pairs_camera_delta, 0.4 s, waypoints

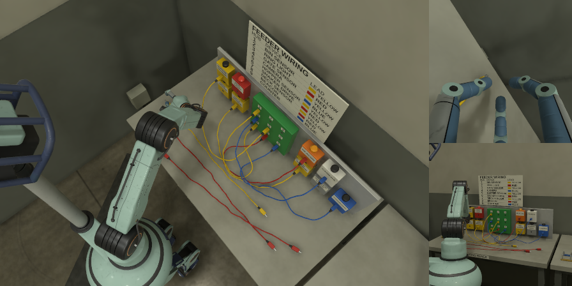R -205 -206 1487, -53 -40 75, 48 -87 -13, 32, tips 0 -24 146, 21 12 146, -20 12 146. Base. Camera 1343, -5 -40 -92

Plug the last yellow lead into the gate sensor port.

position x=-13 y=+16 z=+43 grip=-2 thumb thumb_x=+0 thumb_y=+2 thumb_z=+0 index index_x=-1 index_y=-1 index_z=+0 middle middle_x=+1 middle_y=-1 middle_z=+0
